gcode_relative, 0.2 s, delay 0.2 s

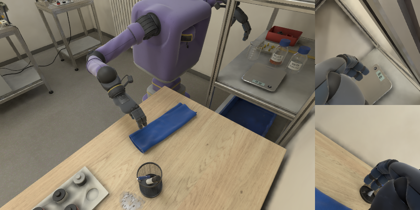R 402 -657 1032, 31 0 -95, 93 -22 31, 62, tips 16 1 105, 26 79 106, 7 79 106. L 469 -47 1176, 0 0 -100, -100 0 0, 83, tips 17 11 104, 26 -92 107, 7 -92 107. Camera 771 -932 1553, -49 52 -70, 74 67 -3

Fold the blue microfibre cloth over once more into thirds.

T1 G91 G1 X-22.9 Y4.8 Z15.6 A-0.1 B5.9 C-0.5 S61.5
